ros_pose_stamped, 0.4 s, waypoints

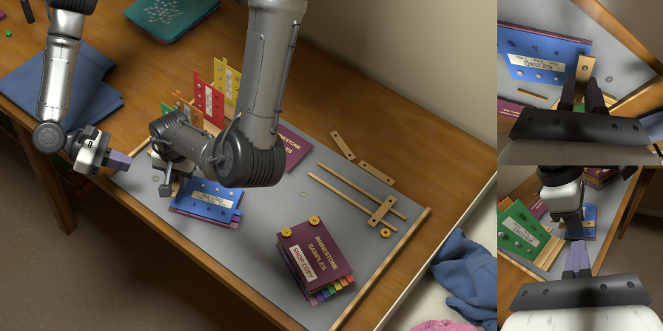R 304 26 949, -63 68 -37, 74 68 0, 0. L 217 104 901, 0 0 -100, 54 -84 -1, 19. Base. Camera 651 893 2185, -37 -45 -81, -78 63 0
right_pose: {position: {x: 0.3043, y: 0.0262, z: 0.9493}, orientation: {x: -0.334, y: -0.759, z: -0.225, w: 0.512}}
right_gripper: {position: 0.0000}
left_pose: {position: {x: 0.2172, y: 0.1043, z: 0.9014}, orientation: {x: -0.960, y: -0.280, z: 0.002, w: 0.002}}
left_gripper: {position: 0.0189}
base: {forward: 0.0000, left: 0.0000, turn_left: 0.000}

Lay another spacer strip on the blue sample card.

right_pose: {position: {x: 0.3042, y: 0.0262, z: 0.9493}, orientation: {x: -0.334, y: -0.758, z: -0.225, w: 0.513}}
left_pose: {position: {x: 0.2160, y: 0.1043, z: 0.8989}, orientation: {x: -0.960, y: -0.280, z: 0.001, w: 0.002}}
left_gripper: {position: 0.0000}
base: {forward: 0.0000, left: 0.0001, turn_left: 0.000}
